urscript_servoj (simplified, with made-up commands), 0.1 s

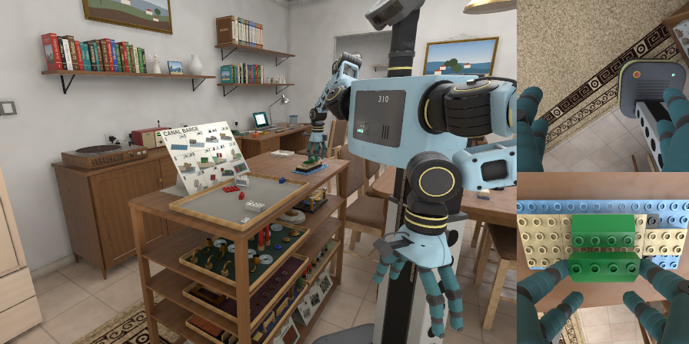R joints 42 142 -117 94 -36 41 -116, -78 -655 73, 0 0 -100, -85 -53 0, 59, tips 19 -36 131, 19 39 131, -19 29 130, -19 -29 131. L joints 71 101 -92 137 -103 73 -52, 282 343 69, 0 0 -100, 0 -100 0, 112, tips 19 66 131, 19 -66 131, -19 -66 131, -19 66 131. Torso joints 739. Base. Camera 663 667 421, -29 -92 -27, -95 31 -2
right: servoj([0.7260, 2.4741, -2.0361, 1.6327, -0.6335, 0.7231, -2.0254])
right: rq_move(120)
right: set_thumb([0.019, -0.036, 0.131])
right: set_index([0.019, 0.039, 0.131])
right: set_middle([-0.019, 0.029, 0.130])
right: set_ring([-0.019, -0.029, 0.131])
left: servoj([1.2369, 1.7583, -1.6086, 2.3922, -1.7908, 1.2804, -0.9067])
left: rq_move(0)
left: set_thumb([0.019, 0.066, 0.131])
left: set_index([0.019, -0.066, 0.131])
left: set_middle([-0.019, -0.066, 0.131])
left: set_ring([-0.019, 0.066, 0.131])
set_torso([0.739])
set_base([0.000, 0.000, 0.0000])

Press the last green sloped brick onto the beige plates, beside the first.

right: servoj([0.7347, 2.4561, -2.0565, 1.6299, -0.6359, 0.6958, -2.0228])
right: rq_move(154)
right: set_thumb([0.019, -0.032, 0.131])
right: set_index([0.019, 0.030, 0.130])
right: set_middle([-0.019, 0.030, 0.130])
right: set_ring([-0.019, -0.031, 0.131])
set_base([0.000, 0.000, 0.0003])
